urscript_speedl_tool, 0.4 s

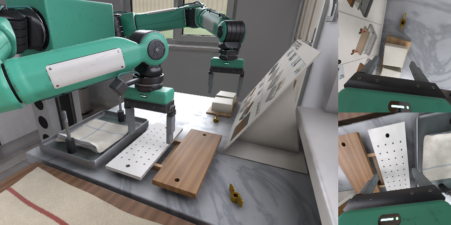R -45 257 464, 0 100 0, -91 0 41, 98. L 208 231 746, 0 100 0, -94 0 35, 91. Base. Camera 1089, 0 39 92, 100 -1 0

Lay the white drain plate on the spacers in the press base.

speedl(in_tool([0.001, 0.001, 0.060, 0.00, 0.00, 0.02]), a=5) # right
rq_move(120) # right
speedl(in_tool([0.000, 0.000, 0.000, 0.00, 0.00, 0.00]), a=5) # left
rq_move(44) # left
set_base([0.000, 0.000, 0.000])
